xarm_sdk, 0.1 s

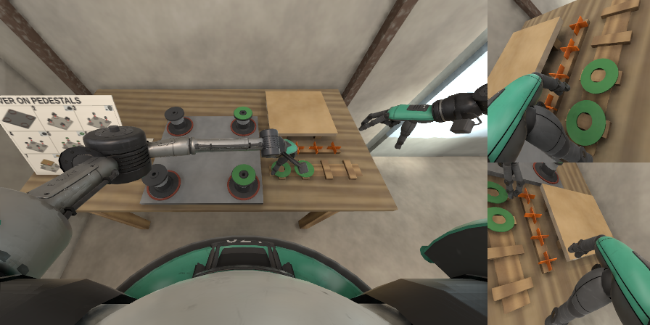R 463 -464 156, 0 0 -100, 71 71 0, 96, tips 15 -12 123, 24 106 124, 6 106 126, -10 40 66, -21 39 59. L 425 -153 44, -1 0 -100, -70 71 1, 96, tips 15 12 123, 24 -104 125, 6 -106 125, -10 -40 66, -22 -40 59. Base. Head 0 55. Camera 96 0 578, 53 0 -85, 0 -100 0
right.set_servo_cartesian([462.9, -463.6, 155.8, 179.8, -0.2, 134.8])
right.set_gripper_position(850)
right.move_thumb(15.0, -12.3, 123.0)
right.move_index(23.6, 106.1, 124.1)
right.move_middle(6.2, 106.4, 125.7)
right.move_ring(-10.0, 40.0, 65.8)
right.move_little(-21.3, 39.2, 59.4)
left.set_servo_cartesian([424.5, -153.1, 44.0, 179.7, -0.2, -135.4])
left.set_gripper_position(850)
left.move_thumb(15.2, 12.2, 122.8)
left.move_index(23.8, -103.9, 125.0)
left.move_middle(6.2, -106.2, 125.1)
left.move_ring(-9.7, -40.2, 65.9)
left.move_little(-21.6, -39.6, 59.3)
base.move(0.0, 0.0, 0.0)
head.move(0.0, 55.0)

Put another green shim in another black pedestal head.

right.set_servo_cartesian([463.5, -465.2, 155.9, 179.9, -0.1, 134.8])
right.move_thumb(15.0, -11.5, 123.4)
right.move_index(23.6, 106.3, 124.1)
right.move_middle(6.1, 106.6, 125.6)
right.move_ring(-10.1, 39.9, 65.2)
right.move_little(-21.2, 39.3, 59.4)
left.set_servo_cartesian([424.7, -152.2, 34.6, 179.8, -0.2, -135.3])
left.move_thumb(15.3, 11.7, 122.8)
left.move_index(24.0, -105.6, 124.3)
left.move_middle(6.1, -106.9, 125.0)
left.move_ring(-9.7, -40.3, 65.9)
left.move_little(-21.5, -39.6, 59.3)
base.move(0.1, -0.1, 0.0)
